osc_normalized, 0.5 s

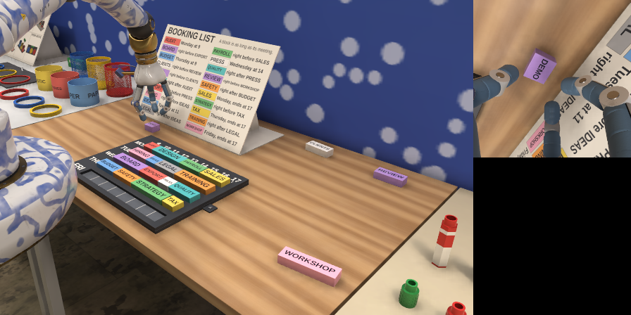R 635 292 60, 12 0 -99, 99 2 12, 41, tips 0 -47 147, 16 10 147, -17 9 146. Base. Camera -108 -722 514, 66 61 -44, 68 -73 1

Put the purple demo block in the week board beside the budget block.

[0.000, 0.005, -0.049, 0.000, 0.000, 0.000, 0.43, 0.000, 0.000, 0.000, -0.010, -0.006, 0.000, 0.010, -0.006, 0.000, 0.000, 0.000, 0.000]
